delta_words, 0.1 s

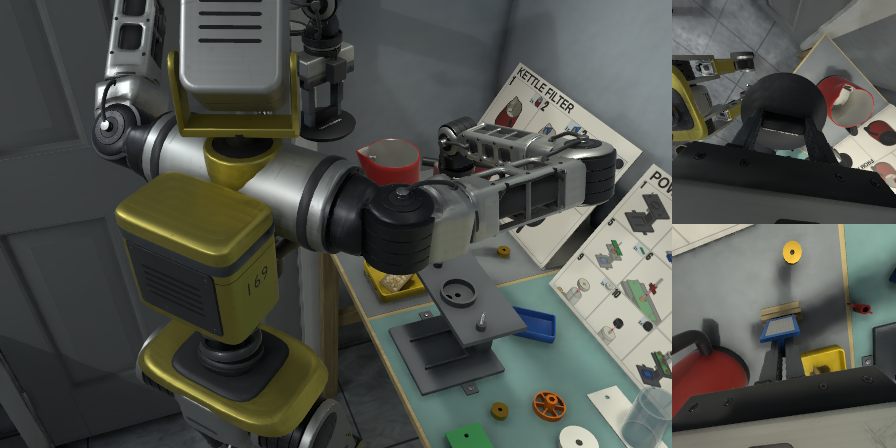R 244 755 930, 7 100 2, 26 0 -96, 7. L -21 514 950, 0 100 0, 72 0 70, 55. Base. Camera 841, 0 63 77, 100 0 0

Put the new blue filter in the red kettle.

R left 4 up 31 away 1 ccw 3 close 7 L right 0 close 10 B500500500
